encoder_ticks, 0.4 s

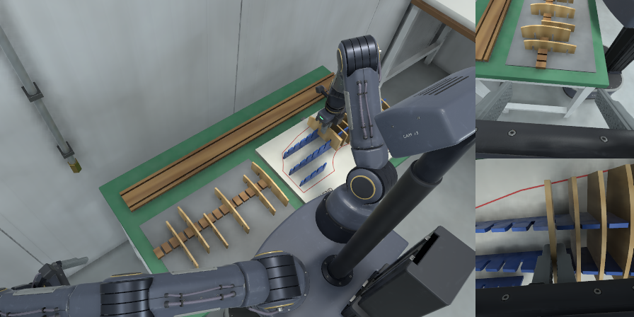R joints 1 39 -52 110 29 32 -59, 343 -442 89, 0 1 -100, -11 -99 0, 5. L joints 55 49 8 48 10 109 -142, 395 510 211, -9 -76 -64, -99 11 0, 110. Torso joints 507. Base. Camera -22 465 1191, 37 -42 -83, -69 -72 5
2055,2490,1455,3305,2383,2414,1376,5,2669,2604,2138,2593,2163,3289,431,110,507,0,0,2048

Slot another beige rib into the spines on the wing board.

2068,2490,1469,3315,2391,2392,1365,0,2669,2605,2138,2593,2163,3289,431,110,507,0,0,2048
